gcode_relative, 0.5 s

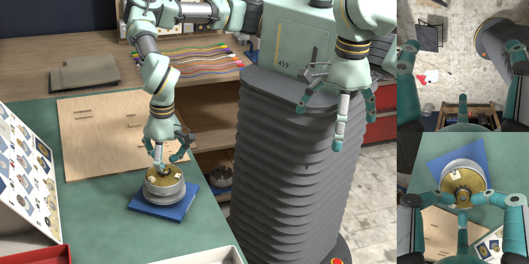R 534 -101 904, 0 1 -100, 89 -45 0, 29, tips 0 -23 133, 20 11 133, -20 11 133. L 401 273 1133, 0 0 -100, 0 -100 0, 142, tips 0 82 147, 71 -41 147, -71 -41 147. Base. Camera 1159 588 1601, -62 -57 -54, -68 73 2

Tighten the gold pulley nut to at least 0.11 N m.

T1 G91 G1 X0.0 Y0.2 Z-19.1 A-0.1 B0.0 C0.5 S29.2
